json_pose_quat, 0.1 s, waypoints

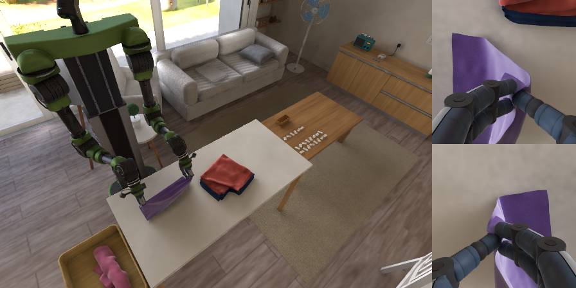R 537 -101 979, 7 0 -100, -99 8 -7, 0, tips 0 -12 145, 12 -1 146, -12 0 146. L 536 195 976, 7 1 -100, 99 11 7, 0, tips 0 17 143, 12 5 144, -12 4 144. Base. Camera 1217 -205 2140, -49 45 -75, 62 78 5
{"right": {"position": [0.537, -0.101, 0.979], "rotation": [0.024, -0.679, 0.733, -0.024], "gripper": 0.000, "thumb": [0.000, -0.012, 0.145], "index": [0.012, -0.001, 0.146], "middle": [-0.012, 0.000, 0.146]}, "left": {"position": [0.536, 0.195, 0.976], "rotation": [0.021, 0.668, 0.743, 0.027], "gripper": 0.000, "thumb": [0.000, 0.017, 0.143], "index": [0.012, 0.005, 0.144], "middle": [-0.012, 0.004, 0.144]}, "base": [0.000, 0.000, 0.000]}

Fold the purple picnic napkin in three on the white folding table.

{"right": {"position": [0.555, -0.101, 0.974], "rotation": [0.021, -0.676, 0.736, -0.024], "gripper": 0.001, "thumb": [0.000, 0.003, 0.138], "index": [0.012, -0.012, 0.140], "middle": [-0.012, -0.012, 0.140]}, "left": {"position": [0.547, 0.195, 0.975], "rotation": [0.022, 0.668, 0.743, 0.028], "gripper": 0.001, "thumb": [0.000, 0.008, 0.140], "index": [0.012, 0.011, 0.141], "middle": [-0.012, 0.010, 0.141]}}
